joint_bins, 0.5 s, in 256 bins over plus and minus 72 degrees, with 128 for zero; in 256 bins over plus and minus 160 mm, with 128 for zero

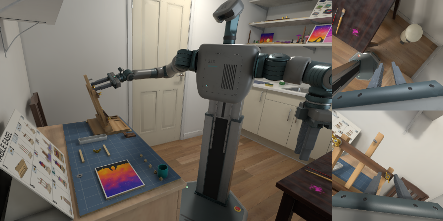R joints 109 143 -112 117 52 -15 174, 289 -796 1069, 85 -45 -28, -30 -84 45, 46. L joints 73 76 -71 137 89 -95 -15, 394 374 1017, 0 0 -100, 97 26 0, 30. Torso joints 764. Base. Camera 1107 246 1324, -83 -47 -31, -51 86 5

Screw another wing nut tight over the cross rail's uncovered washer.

118 127 128 130 106 134 103 92 128 128 128 128 128 128 128 61 128 128 128 128
